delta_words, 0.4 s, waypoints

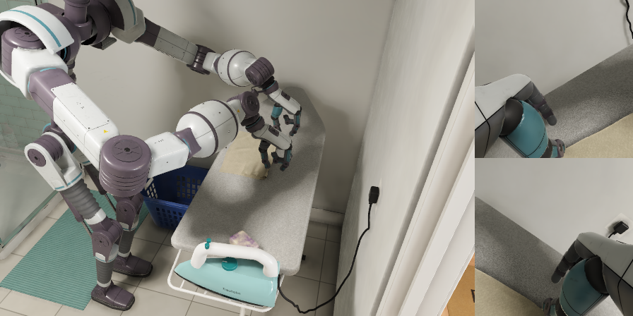R 140 826 1097, 0 100 0, 97 0 -25, 15, tips 21 33 153, 23 83 155, 9 54 93. L 197 825 1319, 0 100 0, -97 0 22, 15, tips 21 -33 153, 23 -83 155, 9 -55 92. Camera 1755, 1 59 81, 100 -1 0

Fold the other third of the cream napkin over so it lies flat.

R left 55 up 14 away 12 tipaway 0 open 1t500500500i500500500m500500500 L left 55 up 14 away 17 tipaway 0 open 1t500500500i500500500m500500500
